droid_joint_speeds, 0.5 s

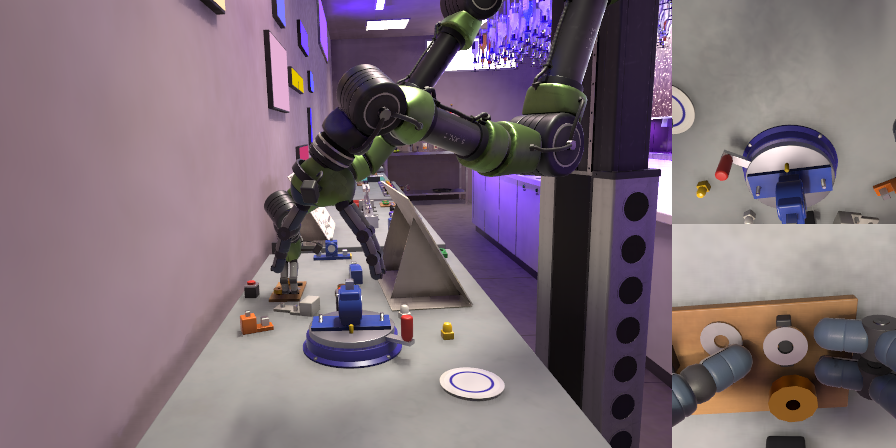R joints -4 30 33 -37 -81 -58, 572 -250 15, 0 0 -100, 27 96 0, 32, tips 0 -26 130, 12 24 131, -12 24 131. L joints 16 16 93 28 -80 136, 600 320 232, 0 0 -100, 86 -50 0, 126, tips 0 75 145, 12 -74 147, -12 -74 147. Torso joints 840. Base. Camera 743 989 415, -23 -96 -18, -97 24 -4

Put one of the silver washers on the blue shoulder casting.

[0.00, 0.00, 0.00, 0.00, 0.00, 0.00, 0.82, 0.000, 0.010, 0.000, 0.000, -0.011, 0.000, 0.000, -0.011, 0.000, 0.00, 0.00, 0.00, 0.00, 0.00, 0.00, 0.00, 0.000, 0.000, 0.000, 0.000, 0.000, 0.000, 0.000, 0.000, 0.000, 0.000, 0.000, 0.000, 0.000]
